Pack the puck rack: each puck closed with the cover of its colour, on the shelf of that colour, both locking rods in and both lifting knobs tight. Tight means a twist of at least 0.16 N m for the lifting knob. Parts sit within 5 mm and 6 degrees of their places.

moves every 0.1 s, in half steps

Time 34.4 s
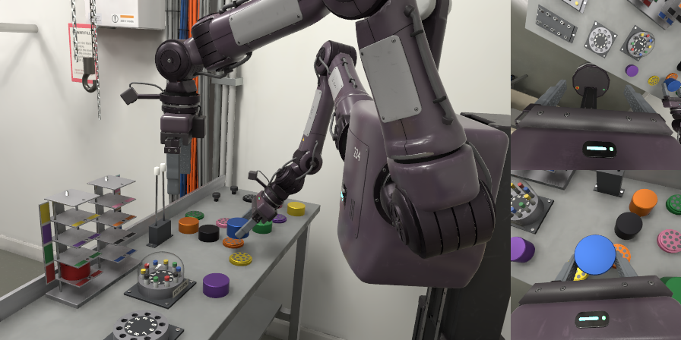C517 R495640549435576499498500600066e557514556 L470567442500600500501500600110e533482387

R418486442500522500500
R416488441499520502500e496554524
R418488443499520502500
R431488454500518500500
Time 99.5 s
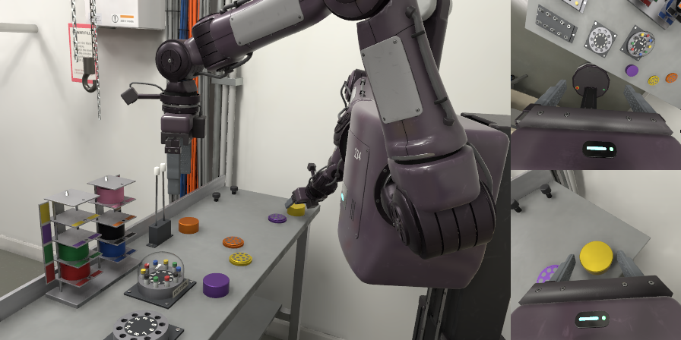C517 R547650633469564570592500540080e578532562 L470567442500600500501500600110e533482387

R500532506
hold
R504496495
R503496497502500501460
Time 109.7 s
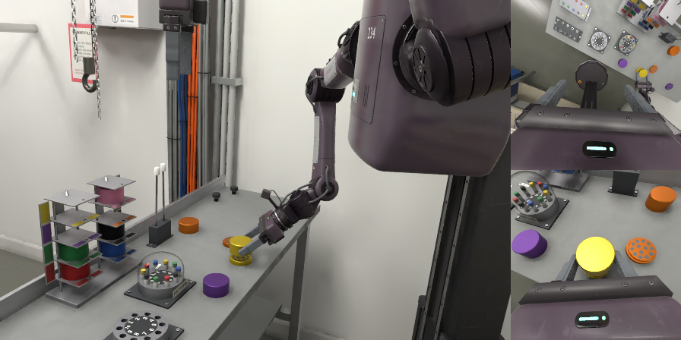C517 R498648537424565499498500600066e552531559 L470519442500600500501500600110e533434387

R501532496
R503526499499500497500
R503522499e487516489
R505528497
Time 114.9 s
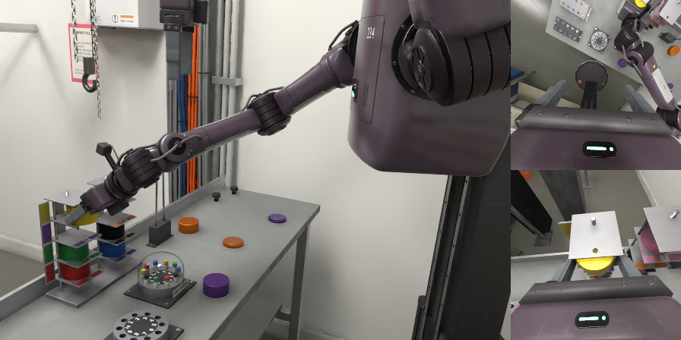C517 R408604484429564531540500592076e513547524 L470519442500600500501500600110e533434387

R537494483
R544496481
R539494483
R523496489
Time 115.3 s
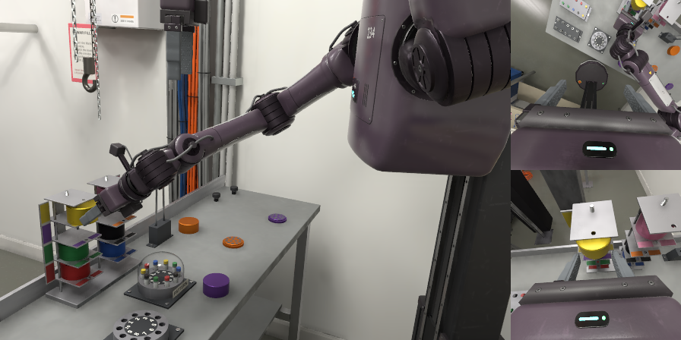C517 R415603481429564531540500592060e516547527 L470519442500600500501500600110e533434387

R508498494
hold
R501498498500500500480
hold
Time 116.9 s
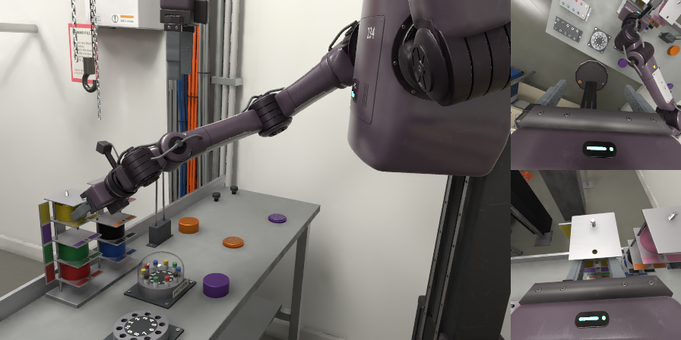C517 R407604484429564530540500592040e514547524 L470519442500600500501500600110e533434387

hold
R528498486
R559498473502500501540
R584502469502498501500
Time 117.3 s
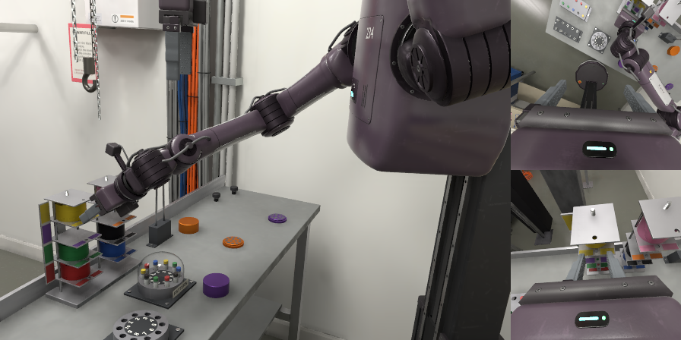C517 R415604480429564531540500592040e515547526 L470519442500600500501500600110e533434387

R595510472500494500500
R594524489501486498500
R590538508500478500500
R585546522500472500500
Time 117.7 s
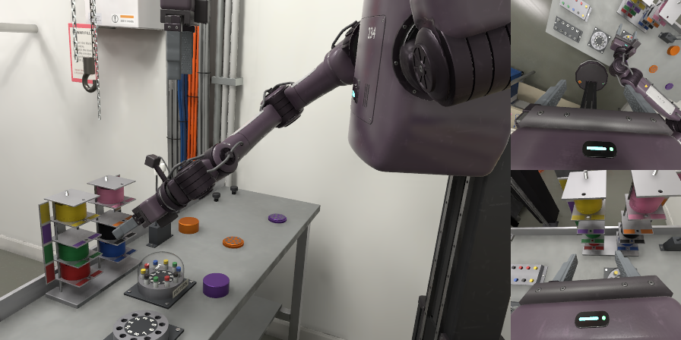C517 R436610480426564521527500596078e522543537 L470519442500600500501500600110e533434387

R582548527500468500500
R582550525500468500500
R585550524500470500500
R587550524500470500500
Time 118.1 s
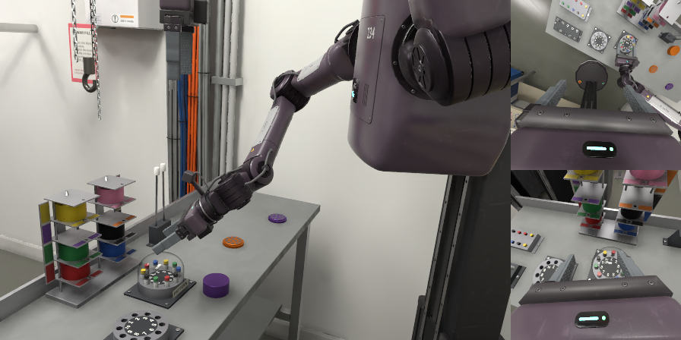C517 R454621486423564503504500600080e528535548 L470519442500600500501500600110e533434387

R586548526502468501500
R584548526502468501500
R584550526500470500500
R586550526500470500500
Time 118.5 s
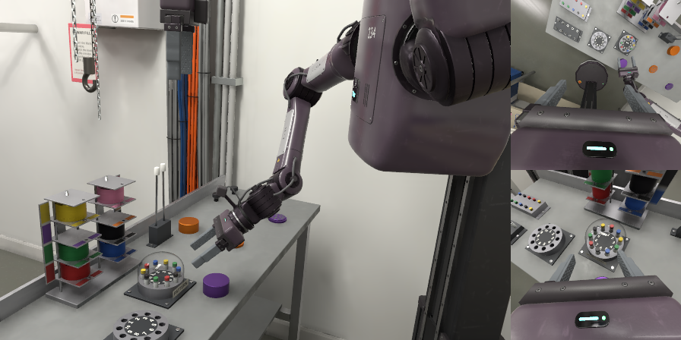C517 R470631491424564487483500599080e536532553 L470519442500600500501500600110e533434387

R584548526500470500500
R573540520500474500500
R556530516500480500500
R531518508500488500500
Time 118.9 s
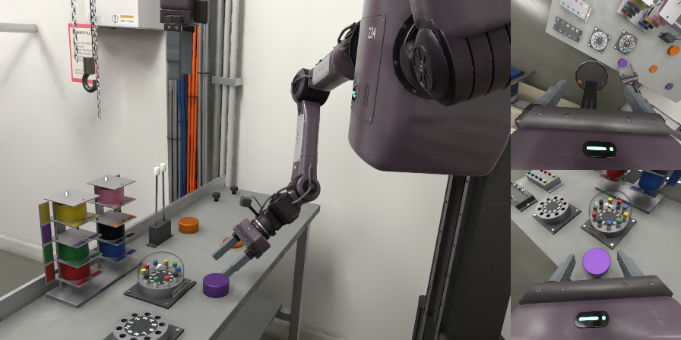C517 R487641497429564472463500593080e542532556 L470519442500600500501500600110e533434387

hold
hold
hold
hold
R503498499
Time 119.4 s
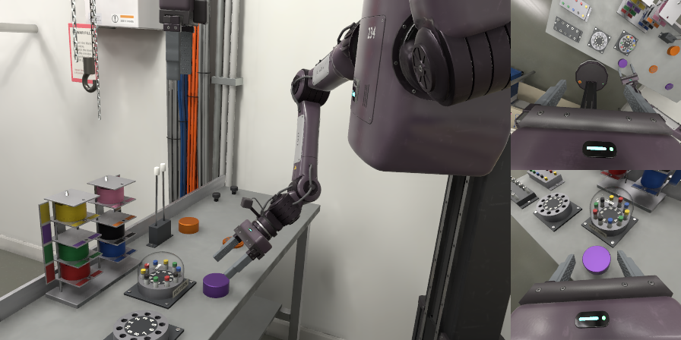C517 R487641497429564471462500593080e542532556 L470519442500600500501500600110e533434387

hold
hold
hold
R497526495
R492552493
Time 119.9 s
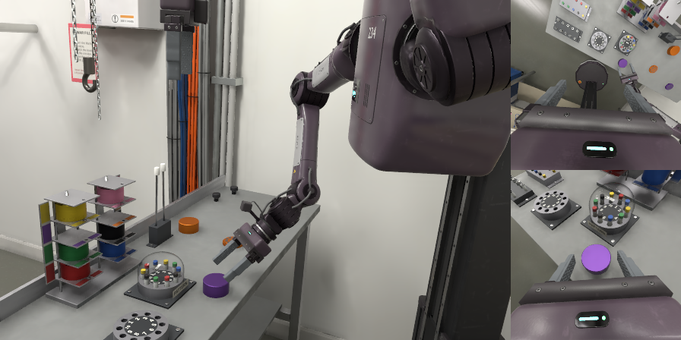C517 R486643497429564471462500593080e541534554 L470519442500600500501500600110e533434387

R490560492
R489554494
R496532494
hold
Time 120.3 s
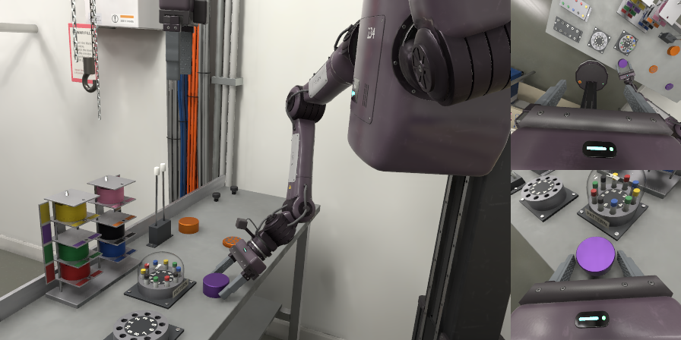C517 R484655496429564471462500593080e538543548 L470519442500600500501500600110e533434387

R503498499500500500500
R503498499500500500460
R501498498500500500460
R501498498500500500460
hold
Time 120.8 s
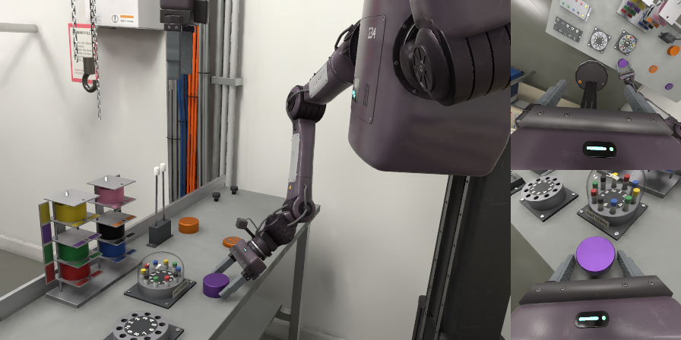C517 R484655496429564471462500593080e538543548 L470519442500600500501500600110e533434387

hold
R503498499500500500460
R503498499500500500490
R503498499500500500490
R501498498500500500490
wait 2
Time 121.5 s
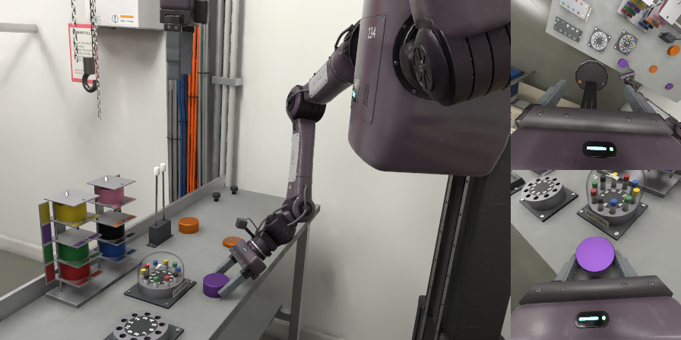C517 R484655496429564471462500593066e538543548 L470519442500600500501500600110e533434387

hold
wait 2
R503468499
R506440508502504501500
R516442541500516500500
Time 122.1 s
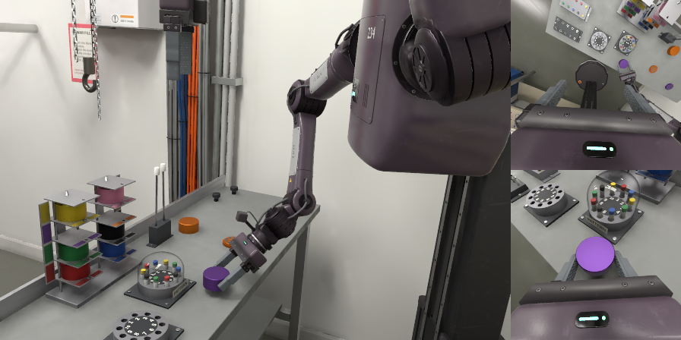C517 R484650496429564471463500593066e540538552 L470519442500600500501500600110e533434387

R528460575499530502500
R536480596499538502500e529478520
R538494603500542500500e523488512
R539498605500544500500e524492510
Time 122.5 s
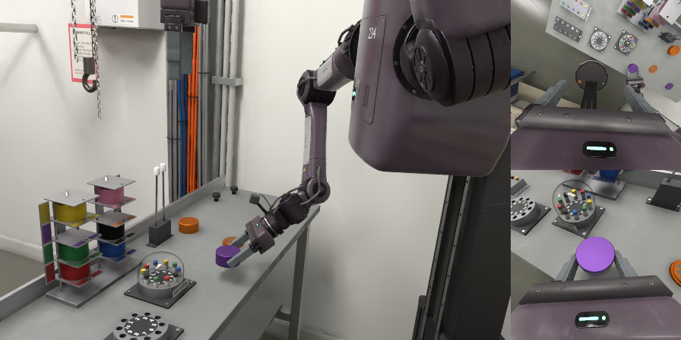C517 R491643516424564491489501599066e547532557 L470519442500600500501500600110e533434387

R539498605502544501500e523492507
R540498604502542501500
R542498604502542501500
R543500605500542500500
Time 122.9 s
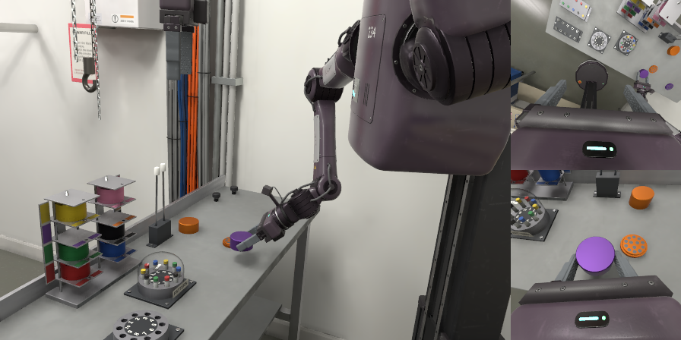C517 R500643540425564517522500598066e552530559 L470519442500600500501500600110e533433387

R543498605500544500500
R544498603502544501500
R544498603502542501500
R545498601500542500500
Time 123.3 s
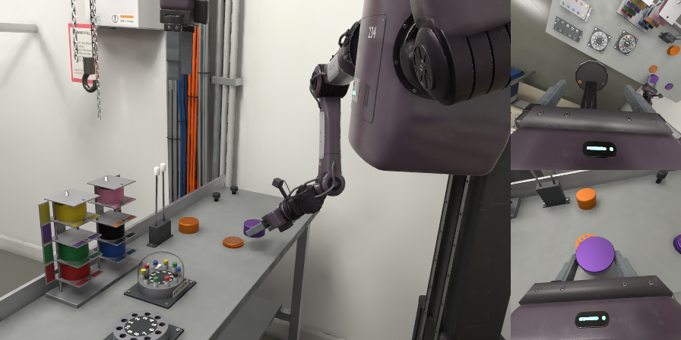C517 R509643564434564540552500585066e556527561 L470519442500600500501500600110e533433387

R544496603501542498500
R545498601501542498500
R547498600500542500500
R540496585500536500500
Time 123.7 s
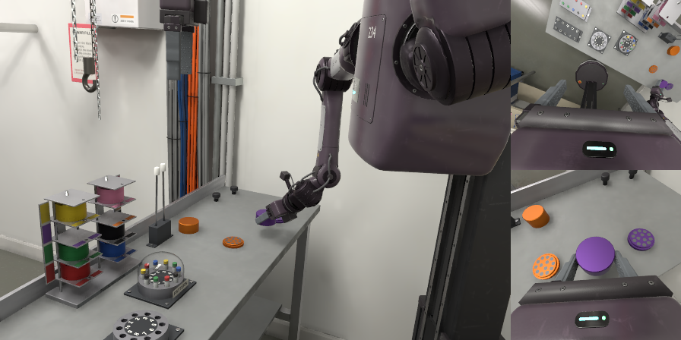C517 R518643587451564559577500564066e558522562 L470519442500600500501500600110e533433387

R531496565500528500500 L503498497
R518496533500516500500
R508496507501506498500
hold
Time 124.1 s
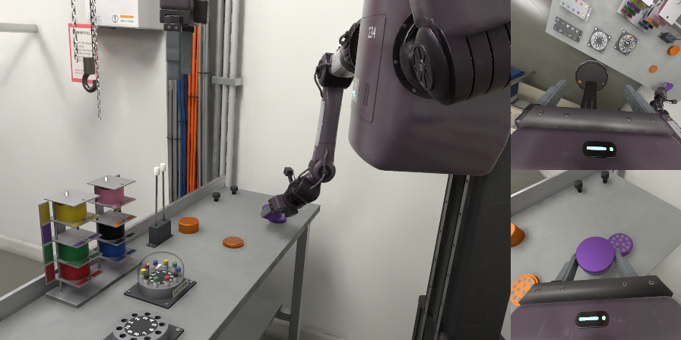C517 R522643596459564565585500553066e559520563 L470519442500600500501500600110e533433387

R501498496
hold
hold
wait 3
R501498496
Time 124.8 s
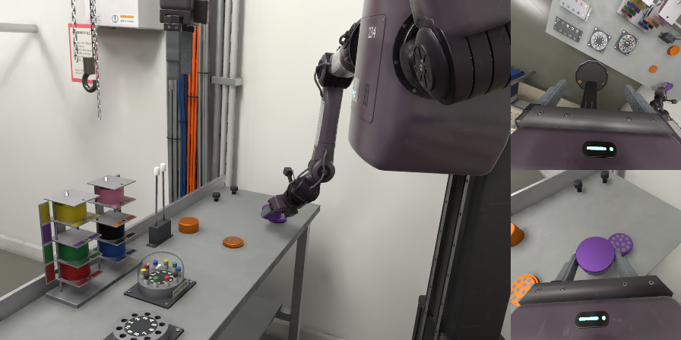C517 R522643596460564565585500553066e559520563 L470519442500600500501500600110e533433387

hold
hold
R503498499
hold
R503498503
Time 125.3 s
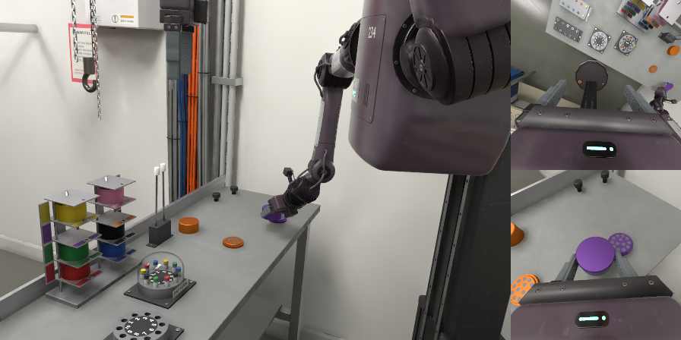C517 R522643596460565565585500553066e559520563 L470519442500600500501500600110e533433387

R512500529
R523502558501500503500
R529504577
R530508581e493516496
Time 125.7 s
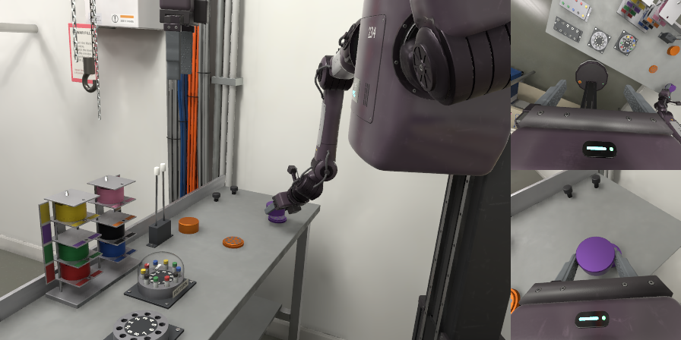C517 R526644607459564565585500553066e559522563 L470519442500600500501500600110e533433387

R523518558
R510530527
R506534506
R501532498498500499500
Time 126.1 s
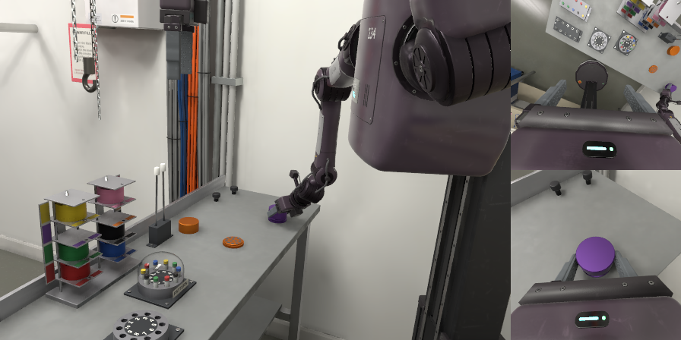C517 R529651616459564565585501553066e557529560 L470519442500600500501500600110e533434386

R503528497
R504528495497500497500
R504530495
hold
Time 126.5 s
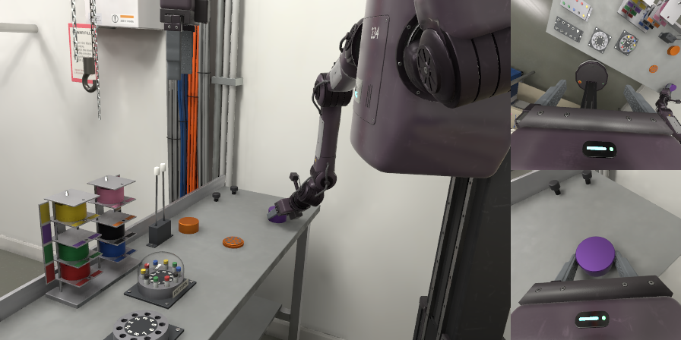C517 R529653616458562566585500553066e557533558 L470519441500600500501500600110e533434387

hold
hold
R504490495
R501450490496500499500
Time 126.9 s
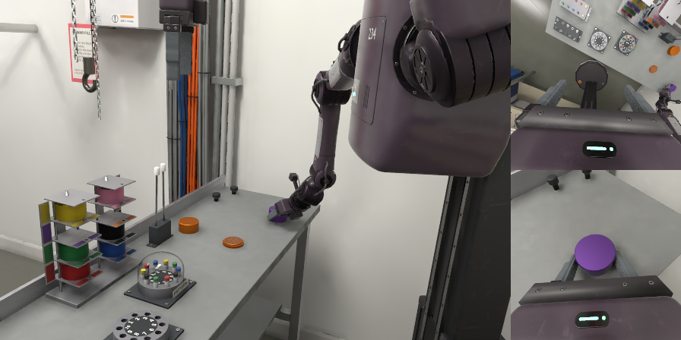C517 R529652616460565564585500553066e557532559 L470519443500600499501501600110e533434387

R484422478501498503500
R469422448503494503500
R453440426502490501500
R440466415502490501500
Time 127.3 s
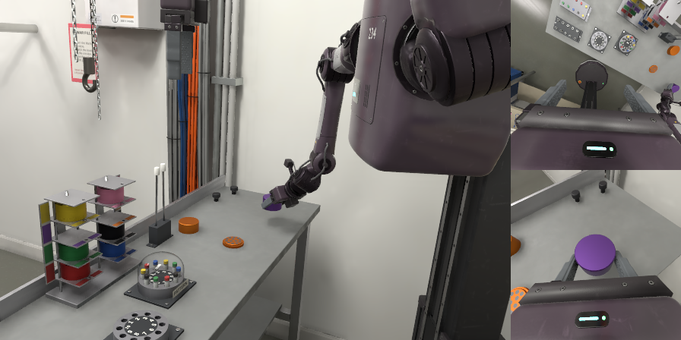C517 R521638604456564563582500557066e560516564 L470519442500600500501500600110e533434386

R434480411502490501500
R434482411499488502500
R436480412499488502500
R437480410500488500500
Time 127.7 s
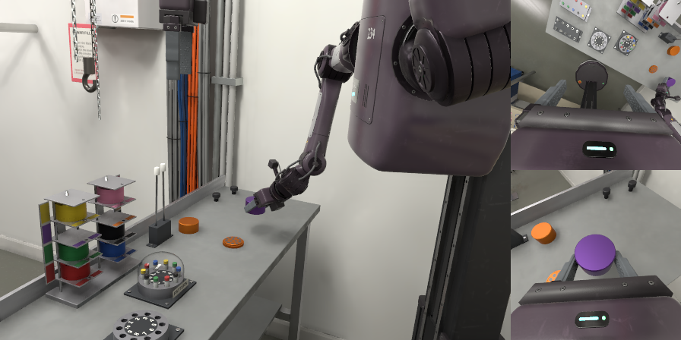C517 R508635587451564559578500563066e559515564 L470519443500600500501500600110e533434387

R438480408500488500500
R438478408499490502500
R438480408499490502500
R437480410502488501500e471520493
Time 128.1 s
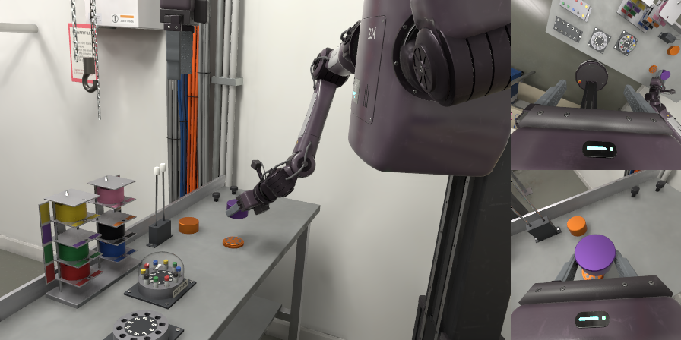C517 R492631564446564554571501570066e556518563 L470519442500600500501500600110e533434386

R437480410500488500500
R437480410499490502500
R439480410500490500500
R437478410500488500500
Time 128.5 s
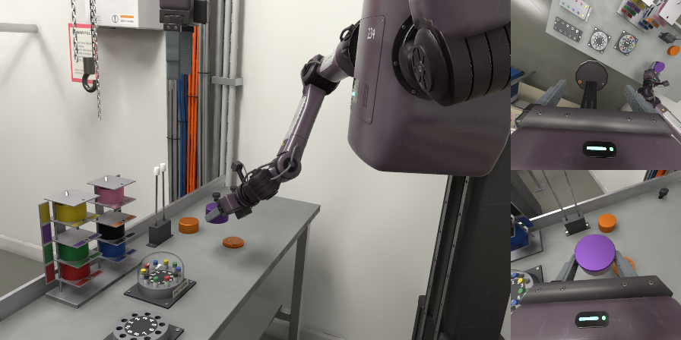C517 R478627545442564550565500576066e549523561 L470519442500600500501500600110e533434387

R440478409500488500500
R440480409499490502500
R437480410499490502500
R440480409500488500500
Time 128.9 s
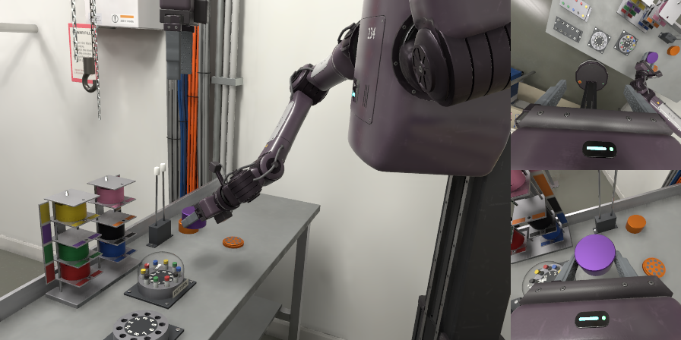C517 R465623528438564545560501580066e541530556 L470519442500600500501500600110e533434387

R438478408500488500500
R439478410500490500500
R440480409499490502500
R440480409499488502500
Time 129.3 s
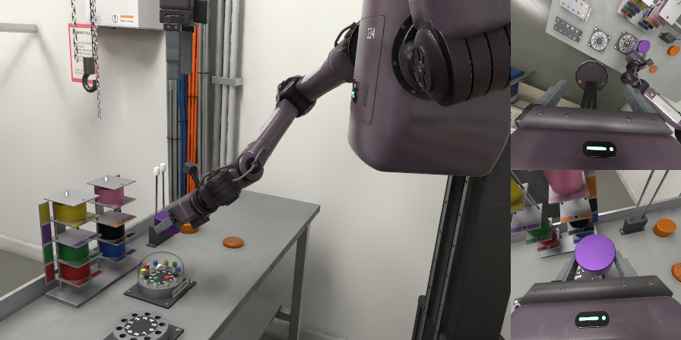C517 R450619505434564539552501586066e532538549 L470519442500600500501500600110e533434387

R440478409502488501500
R440478409500490500500
R440480409500490500500
R441480411500488500500
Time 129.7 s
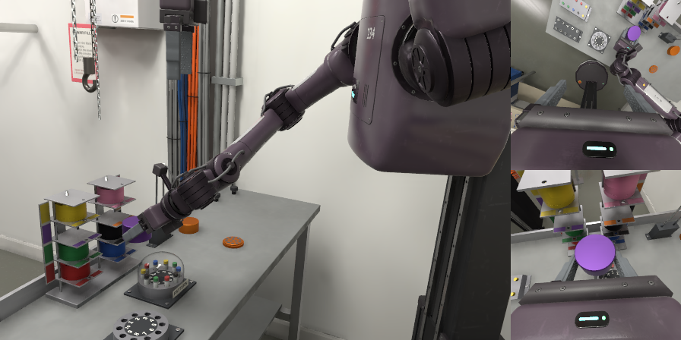C517 R437615488432564535546500589066e523545537 L470519442500600500501500600110e533434387

R450482422499490502500
R461484439499492502500
R480490466
hold
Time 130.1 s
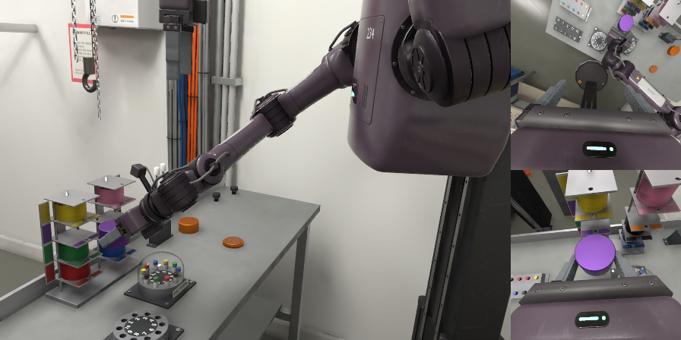C517 R428613474430564531540500592066e517548528 L470519442500600500501500600110e533434387

hold
hold
hold
hold
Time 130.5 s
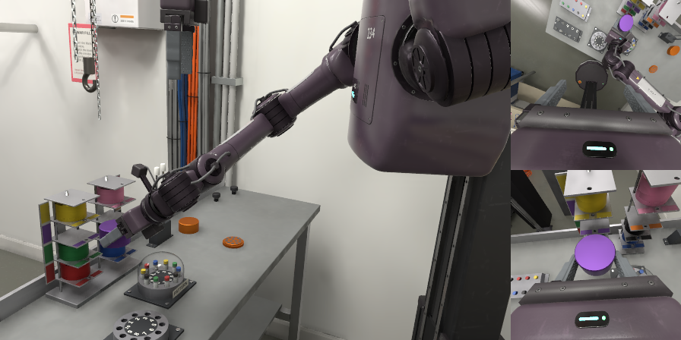C517 R428613475429564531540501592066e517548528 L470519442500600500501500600110e533434387

hold
R480506508
R458514520501500498500
R448512523
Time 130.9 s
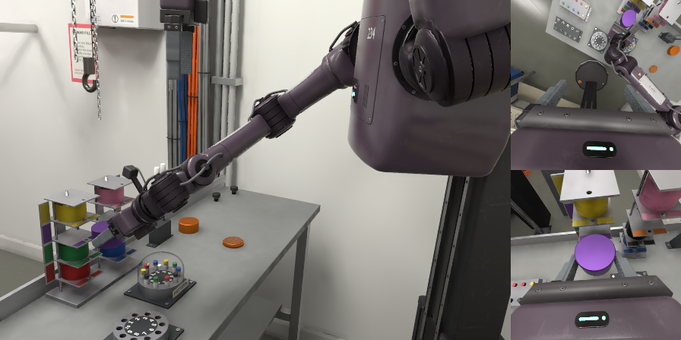C517 R423614477430564531540500592066e516548526 L470519442500600500501500600110e533434387

R449508521
R448500523
R451496520
R461498517
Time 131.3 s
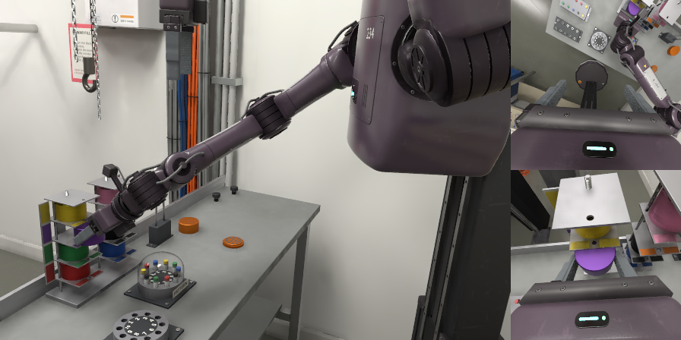C517 R410616483430565531540500592066e513548522 L470519442500600500501500600110e533434387

R473504510500500500510
R487502506
hold
hold
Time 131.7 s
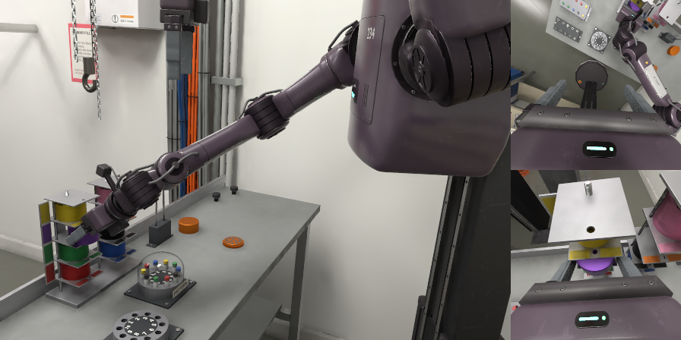C517 R407617484430565531540500592076e512548520 L470519442500600500501500600110e533434387

hold
hold
R522496490502500501484
R540494481
R542494480
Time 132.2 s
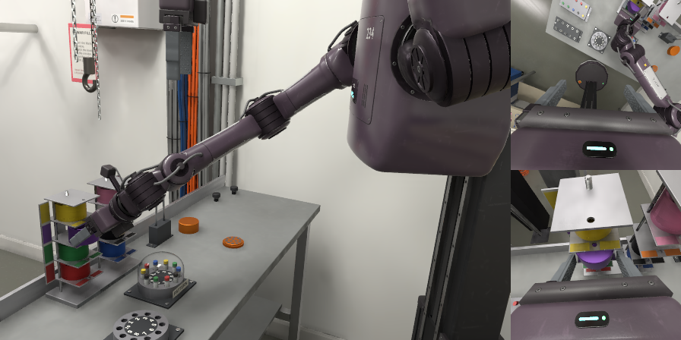C517 R411616482430565531540499592072e513548522 L470519442500600500501500600110e533434387

R539496485
R523498489
R508498494500500500500
hold
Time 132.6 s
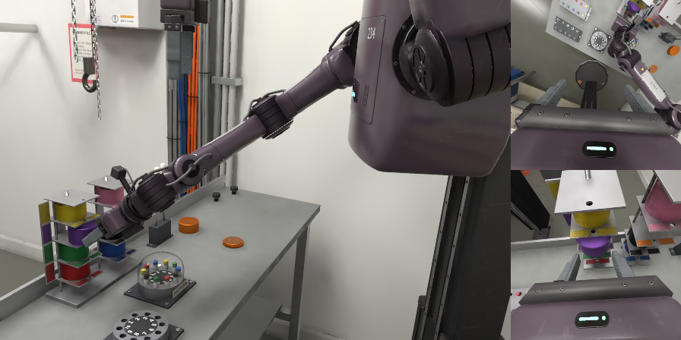C517 R416616480430564531540499592060e514548524 L470519442500600500501500600110e533434387

R501498498500500500480
hold
hold
hold
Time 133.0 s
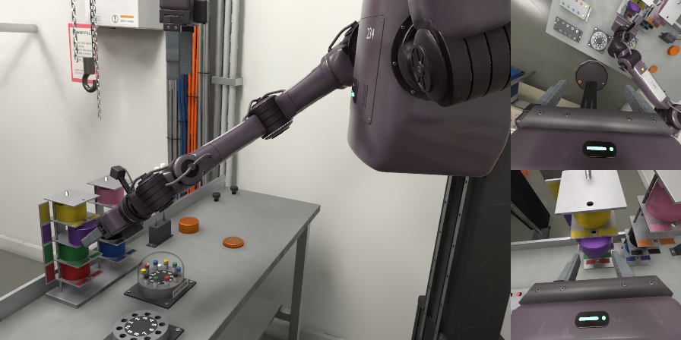C517 R416616480430565531540500592060e514548524 L470519442500600500501500600110e533434387

hold
R503498499
R500498500
R485498506
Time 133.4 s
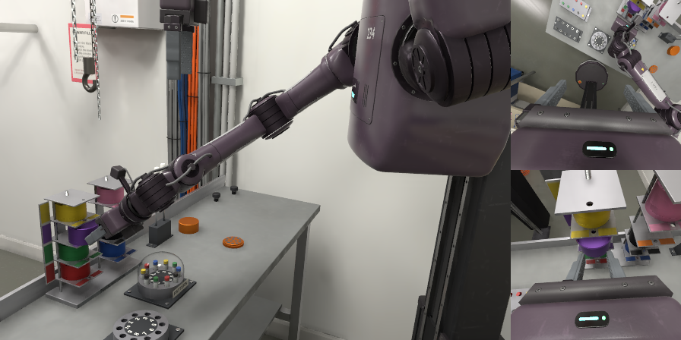C517 R416616480430565531540500592040e514548524 L470519442500600500501500600110e533434387

R468498513
R463496517
R466496514
R480498508
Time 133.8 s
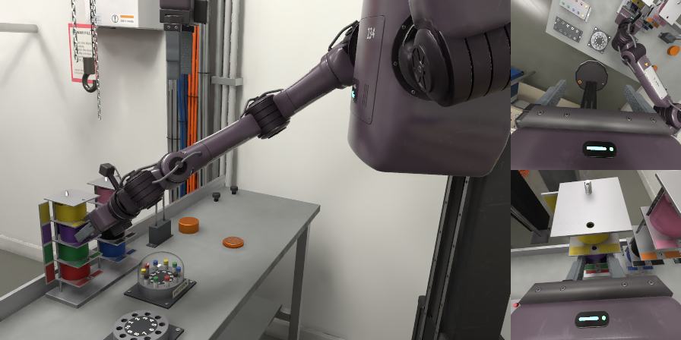C517 R408616484430565531540500592040e512548521 L470519442500600500501500600110e533434387

hold
hold
R503496497
hold
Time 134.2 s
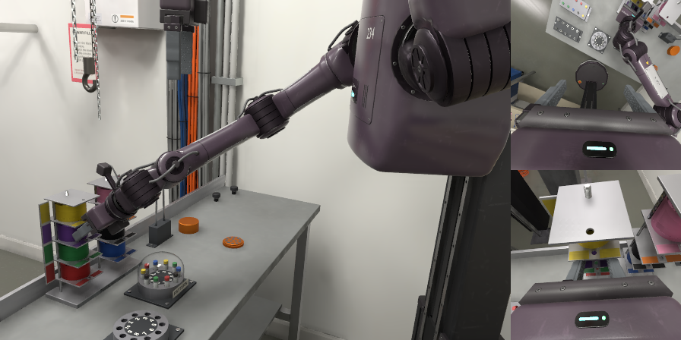C517 R407616484430565531540500592040e512548521 L470519442500600500501500600110e533434387

hold
R528498486
R559498475500500500540
R583502479
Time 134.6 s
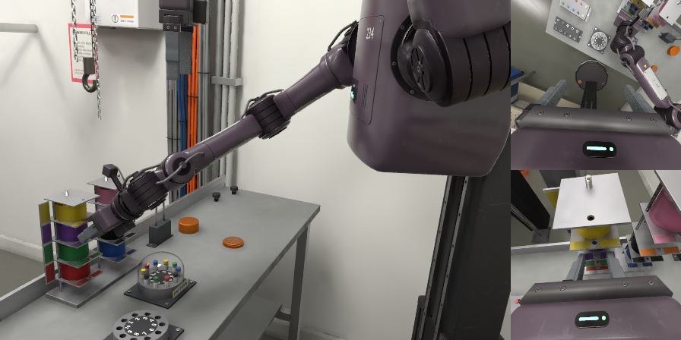C517 R413616482430565531540500592040e514548523 L470519442500600500501500600110e533434387

R590506494
R573512534500504500500
R550520573500506500500e539492549
R535522593500506500500e541488549
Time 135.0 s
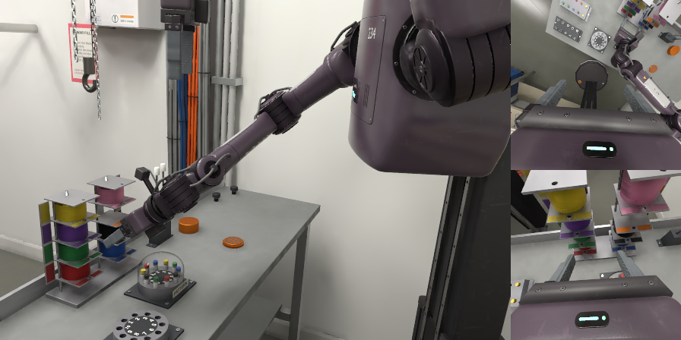C517 R429619489431565532542500591080e521547534 L470519442500600500501500600110e533434387

R531522597500504500500e537484548
R529520596502504501500e534482543
R531522592502506501500
R530520594500506500500
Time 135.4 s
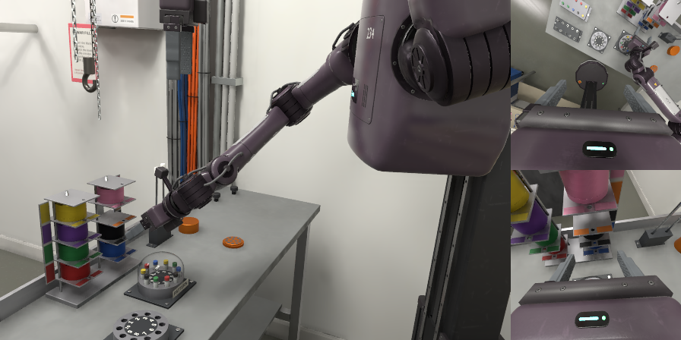C517 R434623508432565535545500589080e529542544 L470519443500600500501500600110e533434387

R532520595500506500500
R531520597500506500500
R530520594500504500500
R530520594500504500500
